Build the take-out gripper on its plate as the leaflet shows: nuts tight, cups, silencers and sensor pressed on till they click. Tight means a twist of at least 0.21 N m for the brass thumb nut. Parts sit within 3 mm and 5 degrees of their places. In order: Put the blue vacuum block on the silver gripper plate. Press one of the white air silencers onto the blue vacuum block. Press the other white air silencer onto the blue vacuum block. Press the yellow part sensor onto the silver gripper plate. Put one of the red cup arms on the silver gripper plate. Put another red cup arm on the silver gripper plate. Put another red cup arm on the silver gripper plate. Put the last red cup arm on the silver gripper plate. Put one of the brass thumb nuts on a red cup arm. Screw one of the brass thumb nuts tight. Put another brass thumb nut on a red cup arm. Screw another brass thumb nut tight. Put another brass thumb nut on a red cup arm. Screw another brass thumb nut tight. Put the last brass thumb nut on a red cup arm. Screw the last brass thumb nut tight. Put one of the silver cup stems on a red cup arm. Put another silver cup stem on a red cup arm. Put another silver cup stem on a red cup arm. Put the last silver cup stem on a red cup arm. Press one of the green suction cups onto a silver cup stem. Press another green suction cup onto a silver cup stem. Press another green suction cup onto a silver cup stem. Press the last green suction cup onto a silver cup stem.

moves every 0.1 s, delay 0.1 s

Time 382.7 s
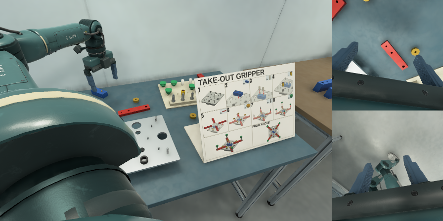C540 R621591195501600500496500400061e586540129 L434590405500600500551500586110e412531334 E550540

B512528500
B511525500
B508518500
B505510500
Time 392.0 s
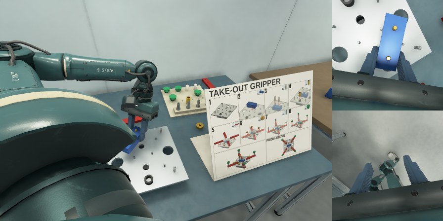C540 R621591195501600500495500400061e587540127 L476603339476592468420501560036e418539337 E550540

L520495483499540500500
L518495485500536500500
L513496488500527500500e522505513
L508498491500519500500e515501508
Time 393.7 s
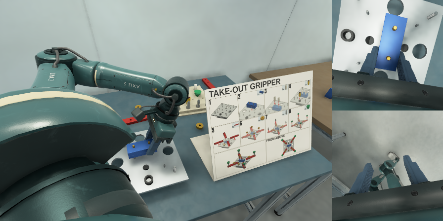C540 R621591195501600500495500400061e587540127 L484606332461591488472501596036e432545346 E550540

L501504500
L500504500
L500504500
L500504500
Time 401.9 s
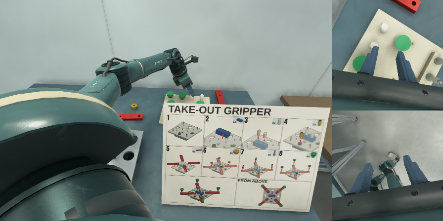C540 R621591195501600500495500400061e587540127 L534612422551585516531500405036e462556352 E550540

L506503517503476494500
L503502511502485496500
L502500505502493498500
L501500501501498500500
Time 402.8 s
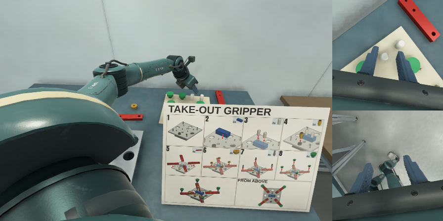C540 R621591195501600500495500400061e587540127 L536613427549581533554501416036e462557352 E550540

L501518503
L501521502
L500519500
L499513500
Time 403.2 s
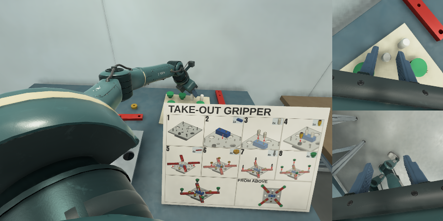C540 R621591195501600500495500400061e587540127 L536621428549581532554500416036e465561351 E550540

L499506500
L500502500
hold
L500500500500500501464
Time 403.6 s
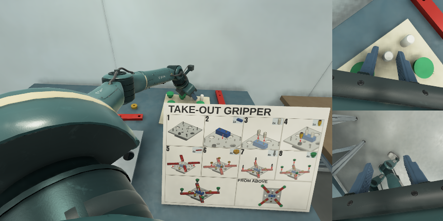C540 R621591195501600500495500400061e587540127 L536624428550581532554500416036e466561351 E550540

hold
hold
hold
hold
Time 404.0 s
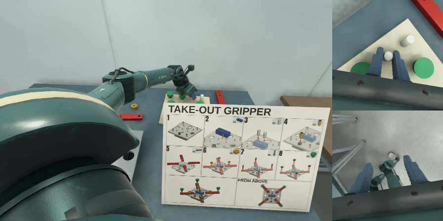C540 R621591195501600500495500400061e587540127 L536624428549581533554501416017e466561351 E550540

hold
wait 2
L500493499
L498486499
L492482496500503499500e482488502
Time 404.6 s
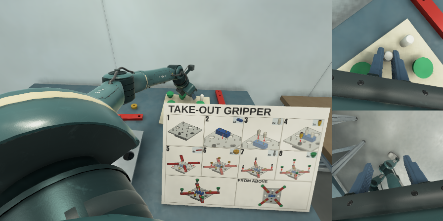C540 R621591195501600500495500400061e587540127 L536622428549581533554501416016e464560351 E550540

L485480490500507499500
L473480481500513500500
L461482471499519500500
L454486465499523500500
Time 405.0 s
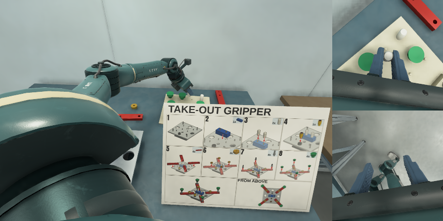C540 R621591195501600500495500400061e587540127 L527613422553581526542501409016e447554350 E550540

L450490462500526500500
L449492460500527500500
L450491458499527500500
L450491456499527500500
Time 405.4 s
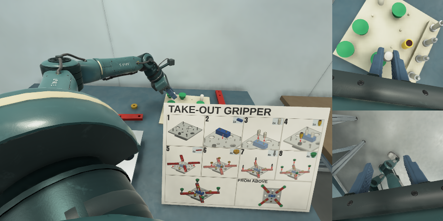C540 R621591195501600500495500400061e587540127 L505609404559581504505502400016e426546343 E550540

L450491455499527500500
L452491452499527500500
L454491450499527499500
L455491449499527500500e478474476
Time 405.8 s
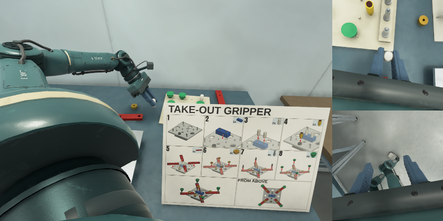C540 R621591195501600500495500400061e587540127 L483605384556581481465502406016e414533334 E550540

L456492448499527500500e480479476
L459491447499527500500
L460490445499526500500
L459491445500526500500
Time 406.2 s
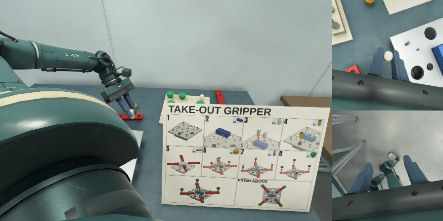C540 R621591195501600500495500400061e587540127 L464600361544581461431502427016e406522322 E550540

L458492446500526500500
L462493451499524500500
L469494457499521500500
L477496468499515501500
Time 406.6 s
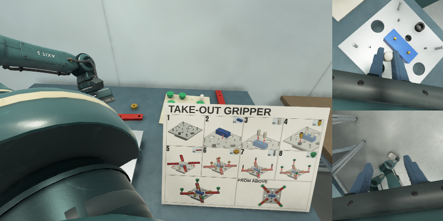C540 R621591195501600500495500400061e587540127 L447597338527581448410502456016e401513310 E550540

L484498479499510501500
L491503490500506500500
L497507497
L500507500
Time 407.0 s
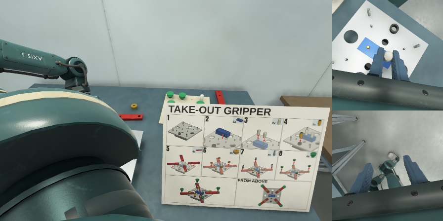C540 R621591195501600500495500400061e587540127 L441597330519581444405502469016e401511307 E550540

L500505501
hold
hold
hold
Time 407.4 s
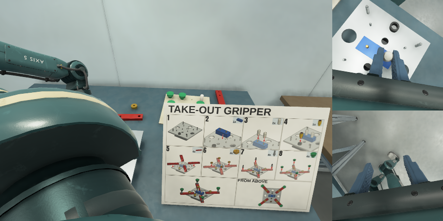C540 R621591195501600500495500400061e587540127 L441599330519581444405501469016e401511307 E550540

L500501500
L500504500
L500506500
L500506501
L500505501
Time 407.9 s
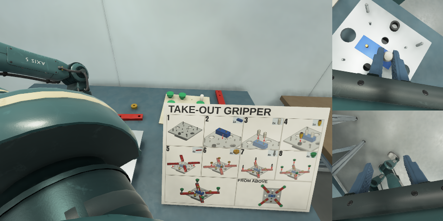C540 R621591195501600500495500400061e587540127 L441601330519581444405501469016e401512309 E550540

L499505500
L499505500
L500506500
L500506500
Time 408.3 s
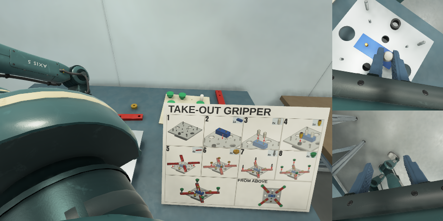C540 R621591195501600500495500400061e587540127 L441603330520581444405502469016e401513310 E550540

L500505500
L499505500
hold
L499500500
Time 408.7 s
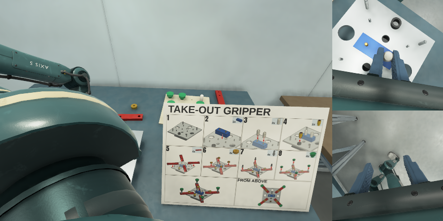C540 R621592195501600500495500400061e587540127 L441604331519581444405501469016e401513311 E550540

hold
hold
hold
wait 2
L499500500500500501516
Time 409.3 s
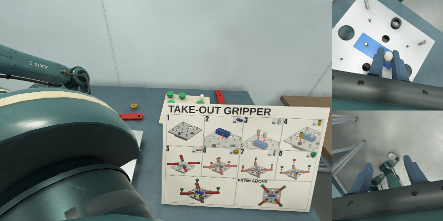C540 R621591195501600500495500400061e587540127 L441604330520581444405502469016e401513310 E550540

hold
L500495500
L500489500
L500483499
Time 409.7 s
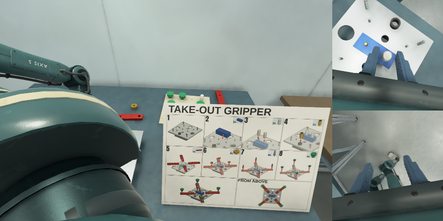C540 R621591195501600500495500400061e587540127 L441601330519581445405501469032e401512309 E550540

L502479500499499500504
L508480506499496500500
L517484513500491500500
L528492524500484500500
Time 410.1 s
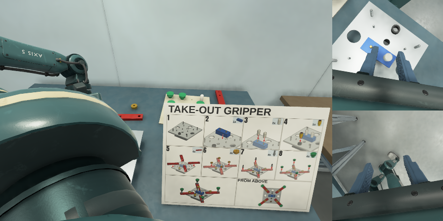C540 R621591195501600500495500400061e587540127 L444594332521581445407500464036e401510307 E550540

L539498534500478500500
L545504538500474500500
L548508539500472500500
L549510540500472500500
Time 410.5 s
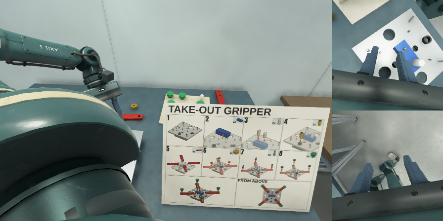C540 R621591195501600500495500400061e587540127 L464594349541581457428500431036e404516317 E550540

L549510541501472500500
L549510542501471500500
L548510542501471500500
L547512542501472500500
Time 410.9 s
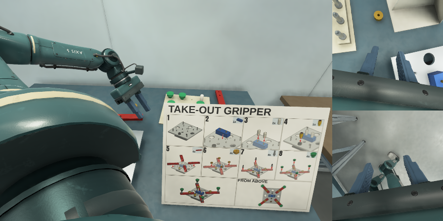C540 R621591195501600500495500400061e587540127 L486598367554581478463500407036e410524328 E550540

L547512543501472500500
L547512543501471500500
L547511543501471500500
L545510542501471500500
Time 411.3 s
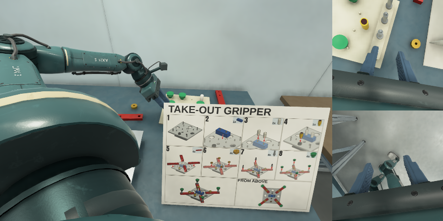C540 R621591195501600500495500400061e587540127 L507603386558581502505499400036e419539338 E550540

L544510543502471500500
L544511543502471500500e540535519
L545511543501471500500
L545510544502472500500
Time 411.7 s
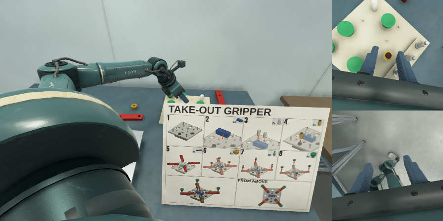C540 R621591195501600500495500400061e587540127 L527608405552581527547499412036e437555347 E550540

L544511544502472501500
L540509540501474501500
L534507533501478501500
L524505524502484501500
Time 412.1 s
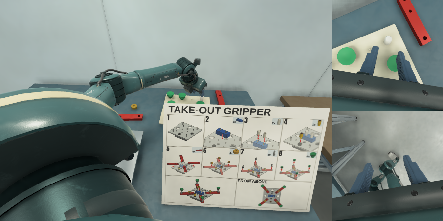C540 R621592195501600500495500400061e587540127 L544613422537582544576500435036e465563350 E550540

L514503516502489500500
L506501508501494500500
hold
L500500501
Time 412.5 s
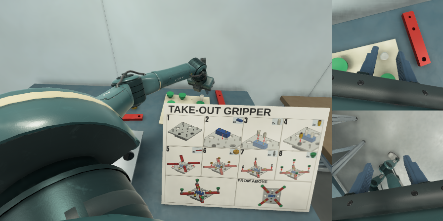C540 R621592195501600500495500400061e587540127 L548613426533581548583500444036e473563350 E550540

hold
hold
L500506500
L499513501
L499519502
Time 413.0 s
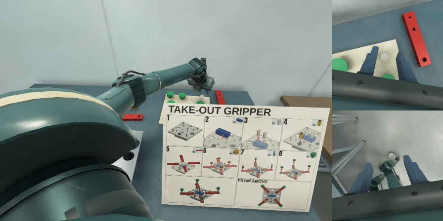C540 R621592195501600500495500400061e587540127 L548615427533581549583501444036e474564350 E550540

L499521501
L500518501
L500512501
L500506500
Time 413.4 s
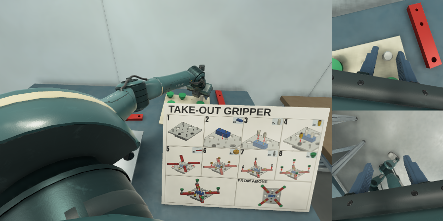C540 R621592195501600500495500400061e587540127 L548623427533581549583501444036e476567349 E550540

hold
hold
L500500500500500500464
hold
hold
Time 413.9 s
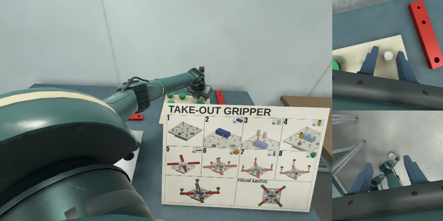C540 R621592195501600500495500400061e587540127 L548624427532581549583501444032e476567348 E550540

hold
hold
hold
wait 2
L500493500
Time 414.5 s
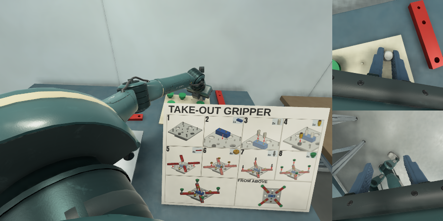C540 R621592195501600500495500400061e587540127 L548624427532581549583501444016e476567348 E550540

L499486500500501500500
L494481497500504500500
L488479491500508500500
L475482481500516500500
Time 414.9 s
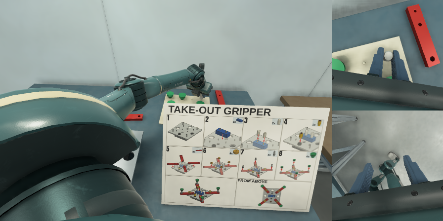C540 R621592195501600500495500400061e587540127 L546618426535581547580501440016e469565350 E550540

L463485472500525500500
L455485466499530500500
L453486463499533500500
L452488460499534500500
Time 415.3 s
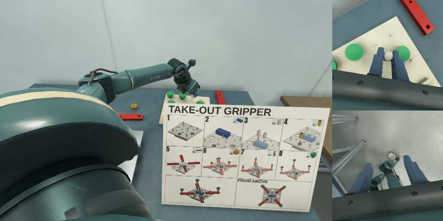C540 R621591195501600500495500400061e587540127 L529611413549581532552502415016e441558347 E550540

L452489459499534500500
L453490458499535500500
L454491457499535499500
L455492454499535499500
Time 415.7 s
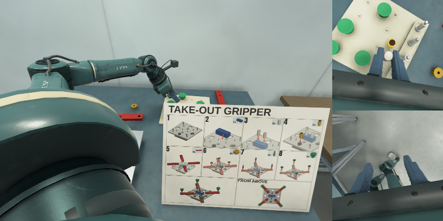C540 R621592195501600500495500400061e587540127 L508606395558581503503502400016e423544340 E550540

L455492452499535500500
L456492451499534500500e484468485
L456492449499535500500e485474484
L457492448499535500500e487475483
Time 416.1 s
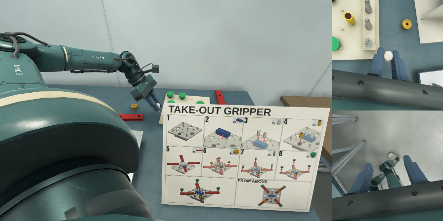C540 R621592195501600500495500400061e587540127 L488603373552581474453501412016e414529333 E550540

L458492448499534500500e489475483
L460491447499534500500
L461490448499534500500
L465491452499530500500
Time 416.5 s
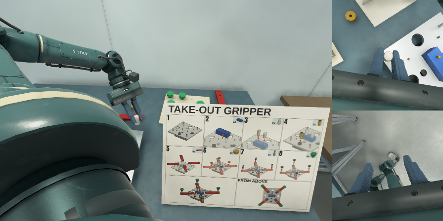C540 R621591195501600500495500400061e587540127 L470599350532581451415501447016e410517325 E550540

L471492459499525500500
L478494470499519500500
L485497481499513500500
L492503491500507500500
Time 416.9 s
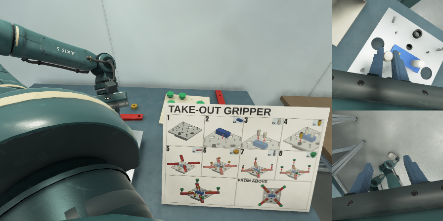C540 R621591195501600500495500400061e587540127 L458595334514581443402501478016e408511319 E550540

L497508498
L499508500
L499506501
hold
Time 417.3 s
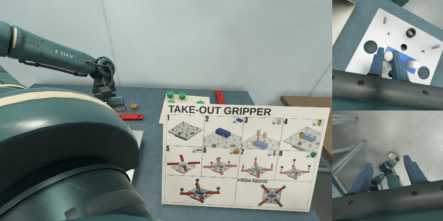C540 R621591195501600500496500400061e587540127 L457598332512581442402501482016e408512320 E550540

hold
hold
L499500499
L498500498
L497500497
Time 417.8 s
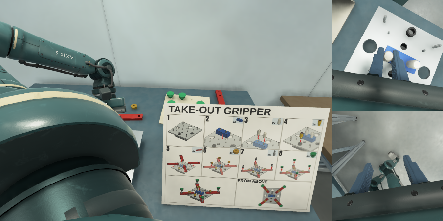C540 R621591195501600500495500400061e587540127 L456599332512581442402501482016e408511319 E550540

L496500496
L496501496
L496502497
L496502497
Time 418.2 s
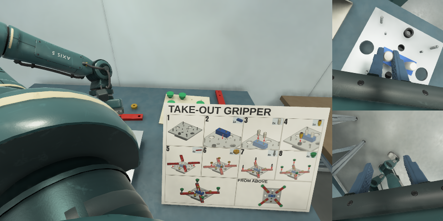C540 R621591195501600500495500400061e587540127 L455599331512581442402501482016e408510318 E550540

L497503498
L498504499
L499505499
L500506500
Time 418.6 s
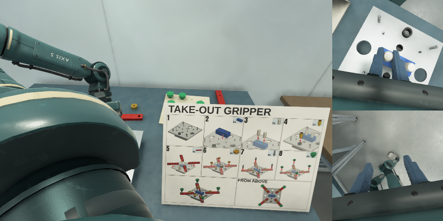C540 R621591195501600500495500400061e587540127 L454601330512581442402501482016e408510318 E550540

L500506500
L500505500
L500506500
L500508500
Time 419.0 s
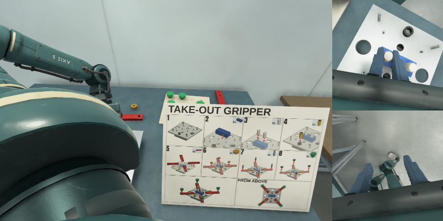C540 R621592195501600500495500400061e587540127 L454602330512581442402501482016e408511319 E550540

L500500500
hold
L500501500
hold
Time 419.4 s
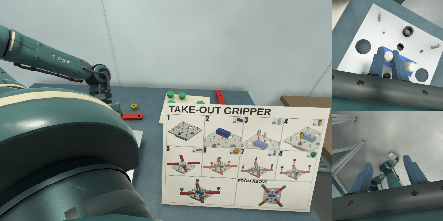C540 R621591195501600500495500400061e587540127 L454602330512581442402501482016e408511319 E550540

hold
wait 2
L500499499
L500497499
L501497500
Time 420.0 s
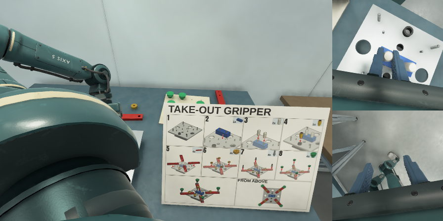C540 R621591195501600500495500400061e587540127 L454601330512581442402501482016e408510318 E550540

hold
L500502500
L500504500
L500505500
